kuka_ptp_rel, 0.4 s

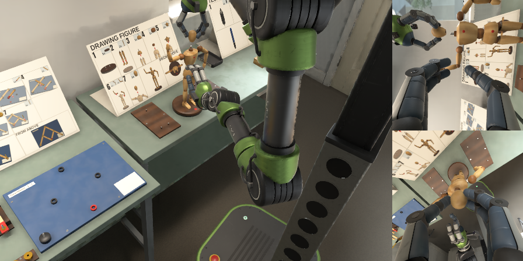R joints -4 14 118 28 -100 148, 535 -134 347, 1 1 -100, -65 -76 -1, 22, tips 0 -19 144, 12 19 146, -12 20 146. L joints -39 -25 113 -21 -35 18, 453 -22 267, 87 -49 9, 13 4 -99, 25, tips 0 22 146, 12 -21 146, -12 -21 147. Torso joints 740. Base. Camera -132 820 990, 39 -60 -70, -81 -59 6

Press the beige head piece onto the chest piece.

R: PTP_REL {A1 -0.12, A2 -0.05, A3 -0.07, A4 -0.09, A5 0.16, A6 0.01}
R: GRIP(6.6)
L: PTP_REL {A1 0.02, A2 -0.06, A3 0.05, A4 0.01, A5 0.04, A6 0.00}
L: GRIP(25.4)
